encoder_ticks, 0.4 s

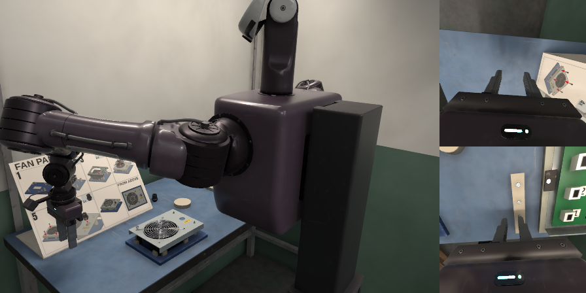R joints 108 69 -127 116 -69 -3 -45, 392 -320 71, 0 1 -100, -1 -100 -1, 22. L joints 103 41 -124 86 -66 11 44, 533 268 82, 0 0 -100, 100 -1 0, 45. Torso joints 733. Base. Camera -313 646 622, 60 -75 -29, -77 -63 3
3276,2831,601,3367,1267,2017,1534,22,3223,2515,639,3028,1302,2178,2549,45,733,0,0,2048

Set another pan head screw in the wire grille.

3149,2859,671,3323,1294,1969,1468,22,3220,2514,639,3026,1305,2176,2549,45,735,0,0,2048
